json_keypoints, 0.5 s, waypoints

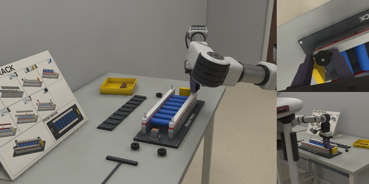R 523 -212 903, 0 0 -100, 58 81 0, 37. Base. Camera 812 1077 1354, -4 -94 -34, -100 4 -1
{"arm": {"points": [523.8, -211.9, 1023.0, 506.9, -234.9, 903.0, 539.9, -188.6, 903.0]}, "base": [0.0, 0.0, 0.000]}

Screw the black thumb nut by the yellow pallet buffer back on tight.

{"arm": {"points": [523.8, -211.2, 1023.2, 540.1, -234.9, 903.3, 508.0, -188.0, 903.1]}, "base": [-0.1, 0.0, 0.000]}
